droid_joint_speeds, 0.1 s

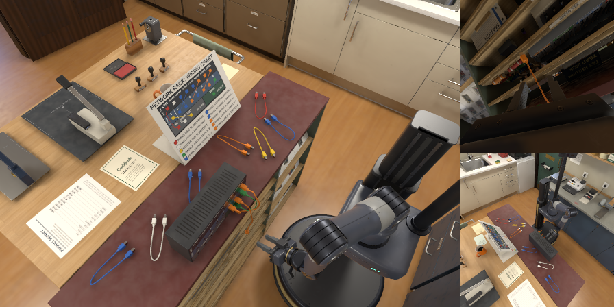R joints 23 69 116 70 -64 22, 293 -303 772, -8 -88 -47, 94 -23 27, 42. Torso joints 494. Base. Camera 735 -166 2005, -48 -33 -82, -57 82 0

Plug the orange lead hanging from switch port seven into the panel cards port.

[0.34, 0.06, 0.09, -0.64, 0.11, -0.31, 0.65, 0.000, 0.000, 0.000, 0.00]
